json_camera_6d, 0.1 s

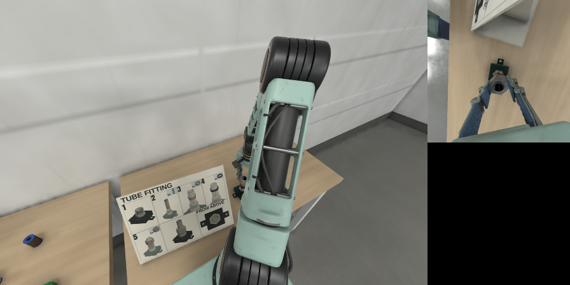R 154 182 797, 0 75 66, -80 -40 45, 40. Base. Camera 788, 0 -75 -66
{"arm": {"position": [0.154, 0.182, 0.797], "rotation": [-0.601, 0.526, -0.602, -0.799, -0.397, 0.451], "gripper": 0.040}, "base": [0.000, 0.000, 0.000]}

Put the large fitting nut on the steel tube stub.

{"arm": {"position": [0.155, 0.180, 0.800], "rotation": [-0.601, 0.527, -0.601, -0.799, -0.400, 0.449], "gripper": 0.035}, "base": [0.000, 0.000, 0.000]}
